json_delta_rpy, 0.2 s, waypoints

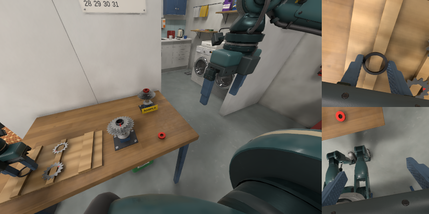R 279 -309 299, 0 0 -100, 0 -100 0, 110. L 485 359 28, 0 0 -100, 0 -100 0, 44. Base. Camera 107 -37 467, 71 -33 -62, -42 -91 0

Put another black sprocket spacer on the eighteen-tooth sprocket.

{"left": {"position": {"x": 0.5, "y": -1.3, "z": 18.0}, "grip": 0.35}, "base": {"forward": -0.1, "left": 0.1, "turn_left": 0.0}}
